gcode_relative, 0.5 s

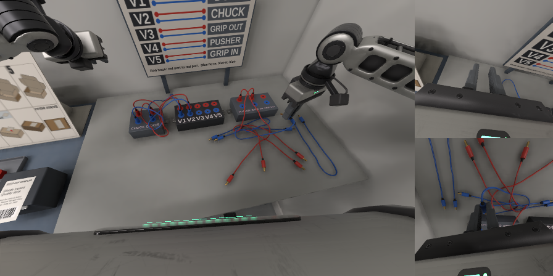R 408 -293 117, -1 0 -100, -41 91 0, 12. L 555 300 240, 75 13 -64, 17 -98 0, 23. Base. Head -3 57. Camera 110 -4 462, 54 -3 -84, -6 -100 0

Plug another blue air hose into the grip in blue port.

T1 G91 G1 X15.8 Y7.4 Z7.5 A-3.8 B7.5 C31.3 S0.0
